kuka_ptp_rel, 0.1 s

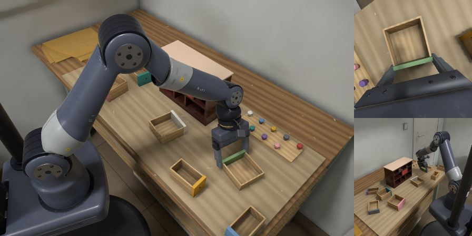R joints 2 45 78 -24 56 92, 577 -93 35, 6 -34 -94, -99 -17 0, 94. Torso joints 398. Base. Camera 225 -510 747, 25 65 -72, 94 -35 1

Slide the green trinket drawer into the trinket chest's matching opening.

PTP_REL {A1 -0.09, A2 -0.52, A3 0.44, A4 0.03, A5 -0.14, A6 -0.67}
GRIP(83.8)
